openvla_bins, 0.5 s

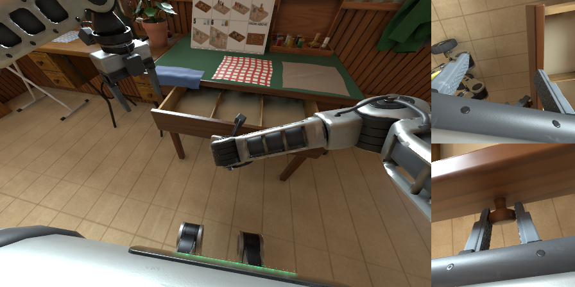R 57 -4 536, 16 -11 98, 97 18 -14, 32. L -204 -128 400, 0 61 79, 59 -63 50, 90. Base. Head 8 52. Camera 1102, 0 -62 -79

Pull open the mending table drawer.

124 140 119 128 128 128 59 128 128 128 128 128 128 209 128 128 128 128 128
